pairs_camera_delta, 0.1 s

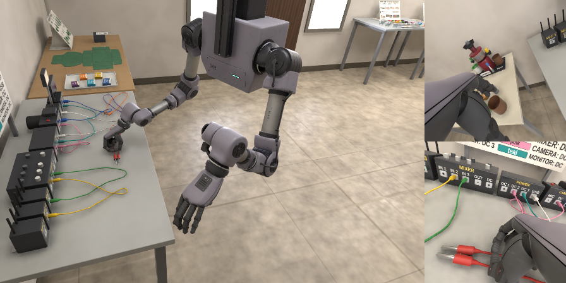R -485 52 1437, 3 96 26, -100 5 -8, 0, tips 16 37 109, 21 50 110, 5 44 64, -12 42 57, -28 40 52. L -50 199 822, -6 82 57, 71 -36 60, 96, tips 15 12 123, 26 -106 124, 5 -106 125, -16 -106 122, -40 -102 103. Base. Camera 897, 6 -82 -57

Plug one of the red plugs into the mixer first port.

R: position x=-2 y=-11 z=-6 rotation rx=-0.3 ry=+0.6 rz=-0.1 thumb thumb_x=+0 thumb_y=+4 thumb_z=-1 index index_x=+0 index_y=-3 index_z=-2 middle middle_x=+0 middle_y=+0 middle_z=+2 ring ring_x=+0 ring_y=-1 ring_z=+2 little little_x=+0 little_y=+0 little_z=+1 | L: thumb thumb_x=+0 thumb_y=+0 thumb_z=+0 index index_x=+0 index_y=+0 index_z=+0 middle middle_x=+0 middle_y=+0 middle_z=+0 little little_x=+0 little_y=+0 little_z=+0 | base forward=+0 left=+0 turn_left=+0.0
